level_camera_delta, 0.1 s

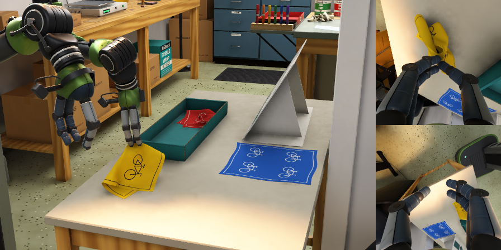R -224 375 981, 0 100 0, -74 0 67, 31, tips 0 -25 145, 12 23 147, -12 24 147. L -149 509 1313, 12 94 -33, 11 32 94, 0, tips 0 8 145, 12 -4 146, -12 -4 146. Base. Camera 621, 0 34 94, 100 1 0

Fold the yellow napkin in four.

R500500500500500500501t500500500i500500500m500500500 L505508516500501501500t500495498i500504498m500503499 B500500500
